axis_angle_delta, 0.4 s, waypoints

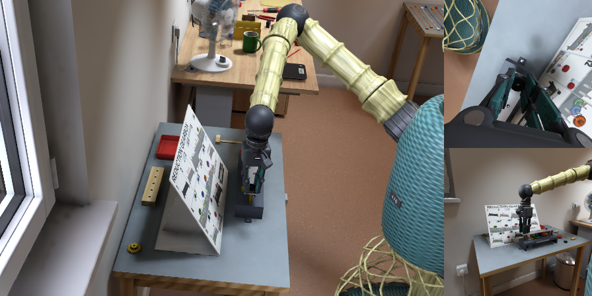R 594 -172 126, 0 1 -100, 100 -8 0, 22. Camera 1021 1069 1123, -21 -81 -55, -98 21 7

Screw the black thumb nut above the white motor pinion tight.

position: 0.1 0.1 0.1; rotation: 0.00 0.01 -1.00 48.8; gripper: 0.0
